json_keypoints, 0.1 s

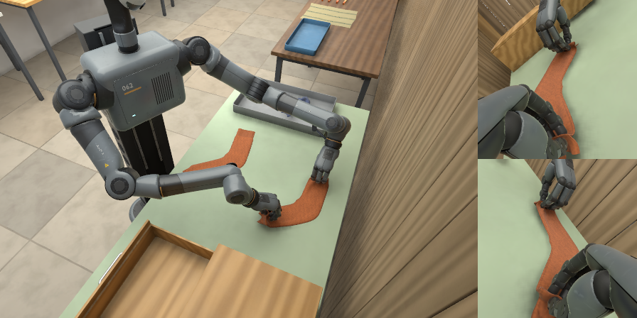R 585 141 28, 3 5 -100, 51 86 6, 0, tips 18 43 120, 25 58 123, 6 59 123, -13 57 121. L 595 408 29, 1 -5 -100, -41 91 -5, 0, tips 18 -43 121, 25 -59 123, 6 -59 124, -13 -57 121. Base. Camera 971 -325 988, -51 43 -75, 65 76 0
{"right": {"points": [581.2, 134.1, 147.7, 580.1, 132.0, 27.3, 590.3, 149.2, 28.6], "thumb": [17.6, 42.7, 120.3], "index": [24.6, 58.4, 123.2], "middle": [5.6, 59.3, 123.0], "ring": [-13.4, 56.6, 121.2]}, "left": {"points": [593.1, 413.3, 148.8, 590.7, 416.6, 28.5, 598.9, 398.4, 29.5], "thumb": [17.9, -42.8, 120.6], "index": [24.6, -58.7, 123.4], "middle": [5.6, -59.1, 123.5], "ring": [-13.4, -56.8, 121.3]}, "base": [0.0, 0.0, 0.000]}

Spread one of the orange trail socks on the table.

{"right": {"points": [568.2, 121.5, 181.5, 567.1, 119.4, 61.1, 576.9, 136.7, 62.4], "thumb": [18.0, 48.6, 118.2], "index": [23.6, 52.4, 121.3], "middle": [5.6, 58.5, 122.8], "ring": [-13.6, 56.8, 121.2]}, "left": {"points": [576.2, 399.8, 180.8, 574.1, 402.8, 60.5, 582.5, 384.6, 61.5], "thumb": [18.0, -49.6, 118.5], "index": [24.1, -52.0, 121.3], "middle": [5.6, -57.1, 122.5], "ring": [-13.5, -55.1, 121.3]}}
